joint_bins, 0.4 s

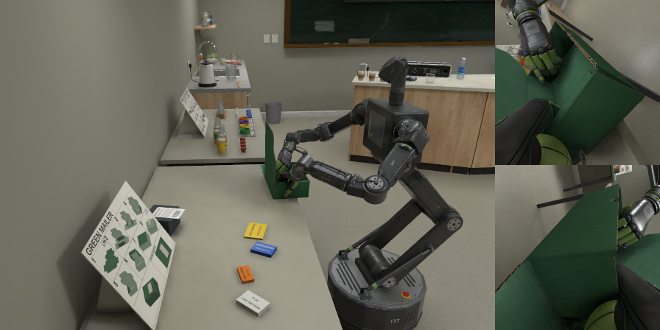R joints 38 43 -45 101 67 -47 -66, 543 -140 815, 63 2 -78, 1 100 4, 0, tips 14 33 122, 18 45 121, 5 45 124, -12 46 121, -27 87 110. L joints 53 35 -54 89 79 -62 -59, 543 99 824, 35 -3 -94, 2 100 -2, 3, tips 16 -42 122, 22 -60 124, 4 -60 124, -13 -60 121, -28 -61 109. Torso joints 361. Base. Camera 895 1636 1610, -11 -92 -38, -99 12 -1

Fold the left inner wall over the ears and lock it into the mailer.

128 128 128 128 128 128 128 0 128 128 128 128 128 128 128 128 128 128 128 128 128 128 128 120 131 137 123 147 133 107 0 128 128 128 128 128 128 128 128 128 128 128 128 128 128 128 128 128 128 128
